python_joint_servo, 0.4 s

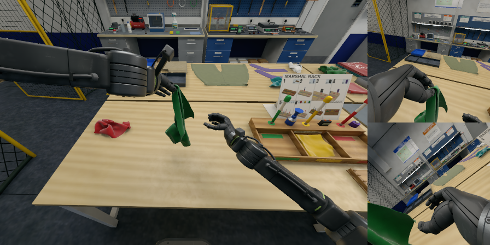R joints 17 46 -36 125 -4 -32 137, 530 -103 253, 46 88 -14, 88 -47 0, 38, tips 13 14 104, 18 65 105, 3 64 105, -11 65 102, -23 67 91. L joints 130 38 -112 126 59 -62 147, 513 33 410, 36 -61 -70, -86 -51 0, 0, tips 13 -37 103, 18 -47 105, 3 -47 104, -11 -43 102, -23 -45 92. Torso joints 764. Base. Head 0 45. Camera 135 -1 636, 71 0 -71, 0 -100 0
right.servo_j([0.302, 0.807, -0.634, 2.176, -0.074, -0.562, 2.385])
right.gripper.move(0.038)
right.move_thumb(0.013, 0.014, 0.104)
right.move_index(0.018, 0.065, 0.105)
right.move_middle(0.003, 0.064, 0.105)
right.move_ring(-0.011, 0.065, 0.102)
right.move_little(-0.023, 0.067, 0.091)
left.servo_j([2.261, 0.655, -1.951, 2.191, 1.037, -1.090, 2.574])
left.gripper.move(0.000)
left.move_thumb(0.013, -0.037, 0.103)
left.move_index(0.018, -0.047, 0.105)
left.move_middle(0.003, -0.047, 0.104)
left.move_ring(-0.011, -0.043, 0.102)
left.move_little(-0.023, -0.045, 0.092)
torso.move(0.764)
base.move(0.000, 0.000, 0.000)
head.move(-0.001, 0.786)

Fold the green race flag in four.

right.servo_j([0.302, 0.807, -0.634, 2.176, -0.074, -0.561, 2.385])
right.move_little(-0.023, 0.067, 0.092)
left.servo_j([2.261, 0.625, -1.947, 2.204, 1.035, -1.160, 2.648])
left.move_thumb(0.014, -0.043, 0.100)
left.move_index(0.017, -0.043, 0.104)
left.move_middle(0.004, -0.047, 0.104)
left.move_little(-0.023, -0.046, 0.092)
